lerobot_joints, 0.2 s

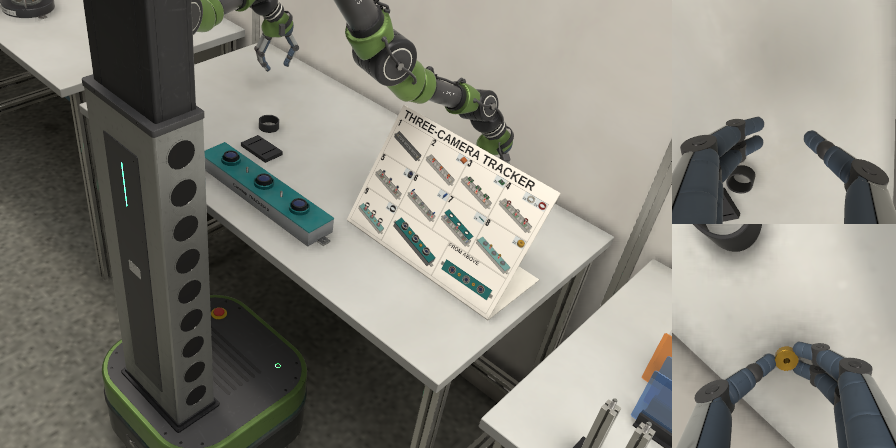R joints 14 27 37 -24 -27 -146, 624 -372 30, 0 0 -100, -87 50 0, 17, tips 0 -17 145, 12 18 146, -12 16 147. L joints 18 1 86 29 -57 131, 515 313 102, 0 0 -100, 93 -36 0, 43, tips 0 31 145, 12 -30 146, -12 -30 147. Torso joints 816. Base. Camera -795 -1145 1123, 58 52 -63, 71 -70 8
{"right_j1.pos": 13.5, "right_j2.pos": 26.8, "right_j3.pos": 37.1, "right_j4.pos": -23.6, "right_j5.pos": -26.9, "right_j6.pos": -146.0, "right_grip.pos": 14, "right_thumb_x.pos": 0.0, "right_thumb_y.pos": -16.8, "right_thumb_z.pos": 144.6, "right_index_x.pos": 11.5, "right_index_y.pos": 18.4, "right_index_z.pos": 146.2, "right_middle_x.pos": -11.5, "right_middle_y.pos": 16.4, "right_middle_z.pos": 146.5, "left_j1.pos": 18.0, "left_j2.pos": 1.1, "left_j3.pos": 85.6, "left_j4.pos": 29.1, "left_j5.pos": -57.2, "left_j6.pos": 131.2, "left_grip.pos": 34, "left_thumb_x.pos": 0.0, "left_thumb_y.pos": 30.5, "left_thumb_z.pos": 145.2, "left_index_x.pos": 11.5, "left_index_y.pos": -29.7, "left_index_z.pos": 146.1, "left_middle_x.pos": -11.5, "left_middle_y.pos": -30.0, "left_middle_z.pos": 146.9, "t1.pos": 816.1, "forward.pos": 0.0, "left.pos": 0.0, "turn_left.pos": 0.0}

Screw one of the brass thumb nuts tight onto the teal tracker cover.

{"right_j1.pos": 11.6, "right_j2.pos": 17.0, "right_j3.pos": 61.1, "right_j4.pos": -16.2, "right_j5.pos": -40.4, "right_j6.pos": -154.9, "right_grip.pos": 2, "right_thumb_x.pos": 0.0, "right_thumb_y.pos": -8.3, "right_thumb_z.pos": 141.7, "right_index_x.pos": 11.5, "right_index_y.pos": 11.4, "right_index_z.pos": 144.3, "right_middle_x.pos": -11.5, "right_middle_y.pos": 9.3, "right_middle_z.pos": 144.4, "left_j1.pos": 18.0, "left_j2.pos": 1.1, "left_j3.pos": 85.7, "left_j4.pos": 29.2, "left_j5.pos": -57.2, "left_j6.pos": 131.2, "left_grip.pos": 34, "left_thumb_x.pos": 0.0, "left_thumb_y.pos": 30.8, "left_thumb_z.pos": 145.3, "left_index_x.pos": 11.5, "left_index_y.pos": -29.8, "left_index_z.pos": 146.1, "left_middle_x.pos": -11.5, "left_middle_y.pos": -29.9, "left_middle_z.pos": 146.5, "t1.pos": 816.2, "forward.pos": 0.0, "left.pos": 0.0, "turn_left.pos": 0.0}
